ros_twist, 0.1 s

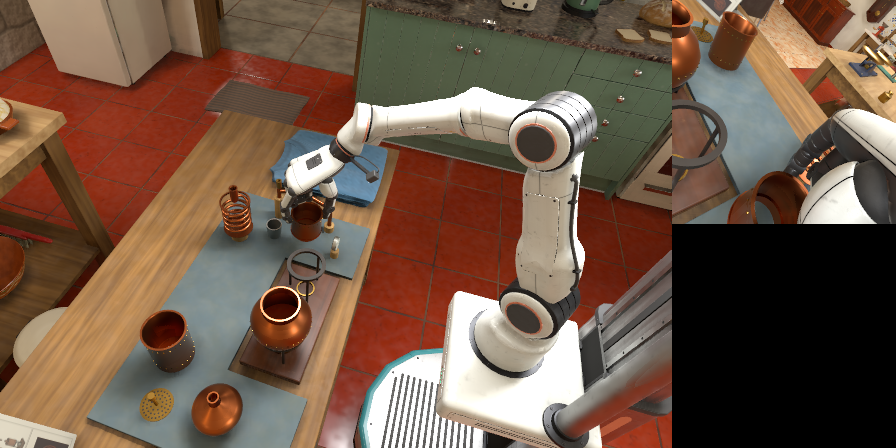R 595 -171 154, 2 0 -100, 86 50 2, 48, tips 21 18 177, 21 112 178, 9 64 89, -15 60 80, -31 60 72. Base. Camera 376 557 998, 12 -65 -75, -96 -27 7

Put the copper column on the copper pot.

twist: {linear: {x: -0.017, y: 0.110, z: 0.208}, angular: {x: 0.00, y: 0.00, z: 0.00}}
gripper: {position: 0.033}
thumb: {thumb_x: 0.000, thumb_y: 0.000, thumb_z: 0.000}
index: {index_x: 0.000, index_y: 0.000, index_z: 0.000}
middle: {middle_x: 0.000, middle_y: 0.000, middle_z: 0.000}
ring: {ring_x: 0.000, ring_y: 0.000, ring_z: 0.000}
little: {little_x: 0.000, little_y: 0.000, little_z: 0.000}
cmd_vel: {linear: {x: 0.000, y: 0.000}, angular: {z: 0.00}}
